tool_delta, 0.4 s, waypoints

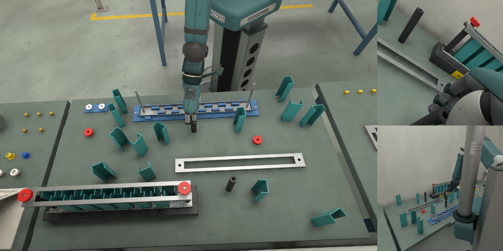R -11 672 426, 0 100 0, -24 0 -97, 16, tips 15 31 125, 24 61 126, 6 61 126. Base. Camera 773, -4 86 50, 100 4 0

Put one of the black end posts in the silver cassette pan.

R500500500500500500485t501506498i499498499m500499499 B500500500
